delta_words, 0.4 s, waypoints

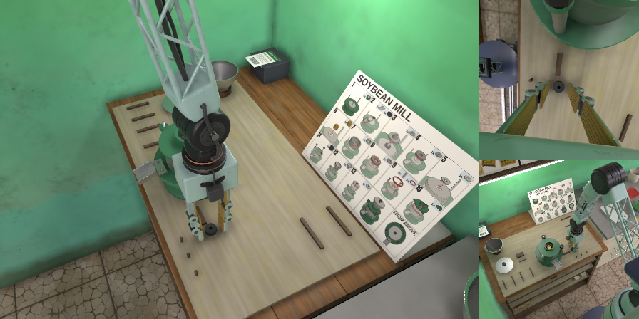R -71 791 537, 0 100 -1, 91 0 42, 51. Base. Camera 835, 0 72 70, 100 0 0

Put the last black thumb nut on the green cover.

R down 1 tipaway 0 close 36 B500500500
